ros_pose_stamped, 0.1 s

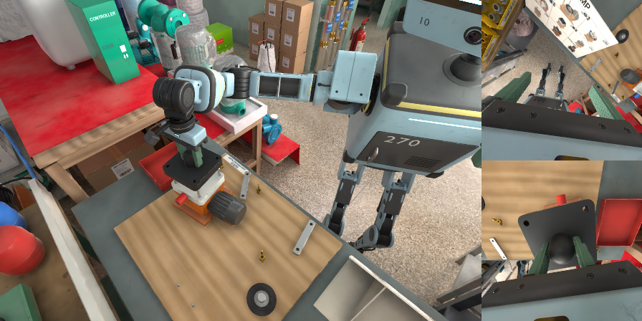R 364 -637 255, 0 0 -100, -30 -95 0, 43. L 432 -21 479, 0 0 -100, 0 -100 0, 110. Base. Camera 782 -348 772, -64 -22 -74, -28 96 -3
right_pose: {position: {x: 0.3642, y: -0.6370, z: 0.2547}, orientation: {x: -0.989, y: 0.151, z: -0.001, w: 0.002}}
right_gripper: {position: 0.0430}
left_pose: {position: {x: 0.4317, y: -0.0207, z: 0.4792}, orientation: {x: 1.000, y: 0.001, z: 0.000, w: 0.001}}
left_gripper: {position: 0.1100}
base: {forward: 0.0000, left: 0.0000, turn_left: 0.000}

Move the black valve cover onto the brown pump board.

right_pose: {position: {x: 0.3710, y: -0.6328, z: 0.2587}, orientation: {x: -0.989, y: 0.150, z: -0.003, w: 0.002}}
right_gripper: {position: 0.0330}
left_pose: {position: {x: 0.4316, y: -0.0203, z: 0.4792}, orientation: {x: 1.000, y: 0.001, z: 0.000, w: 0.001}}
base: {forward: 0.0001, left: -0.0001, turn_left: 0.000}
